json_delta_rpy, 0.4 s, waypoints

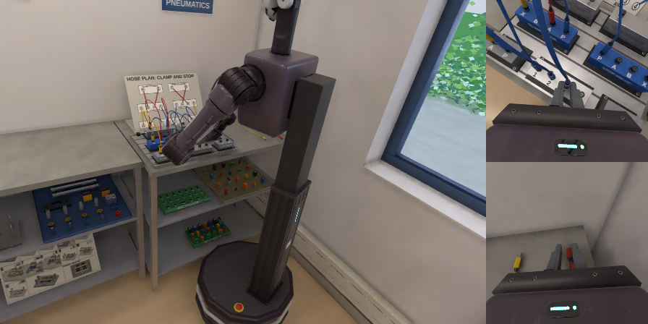R 590 -659 886, 75 -33 -57, -40 -92 0, 20. L 380 -1 918, 57 7 -82, 13 -99 0, 11. Base. Camera -458 1032 1612, 43 -75 -51, -82 -56 14

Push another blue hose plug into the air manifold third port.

{"right": {"position": {"x": -0.2, "y": 0.0, "z": 0.2}}, "left": {"position": {"x": 0.0, "y": 0.2, "z": -5.2}, "rotation": {"roll": 0.1, "pitch": 0.2, "yaw": 0.0}, "grip": 0.00}}
